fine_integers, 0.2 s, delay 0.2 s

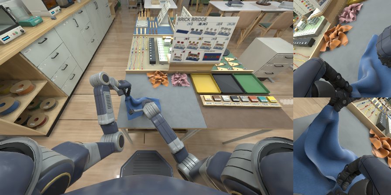R 441 9 14, 1 0 -100, 99 15 1, 3, tips 16 39 122, 23 57 124, 6 56 124, -10 43 56, -22 42 51. L 512 133 113, 0 0 -100, -75 66 0, 0, tips 14 -43 124, 26 -47 125, 6 -50 125, -10 -43 56, -22 -42 51. Base. Head 0 54. Camera 105 0 645, 58 0 -81, 0 -100 0
44136,916,1412,20443,23747,165,263,1581,3909,12215,2348,5696,12420,641,5646,12359,-1042,4256,5590,-2212,4231,5109,51153,13254,11306,-12984,28588,49,0,1389,-4270,12445,2613,-4683,12462,627,-5000,12531,-975,-4252,5581,-2180,-4175,5085,0,0,0,13,9492

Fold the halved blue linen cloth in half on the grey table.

44140,915,1582,20445,23757,107,0,1783,5967,11340,2131,4531,12024,515,4574,11944,-1042,4256,5690,-2112,4131,5109,51171,13261,11295,-12976,28594,50,0,1874,-7153,11041,1977,-3601,11965,522,-3675,11782,-1017,-4194,5634,-2141,-4166,5109,-7,-8,0,16,9491
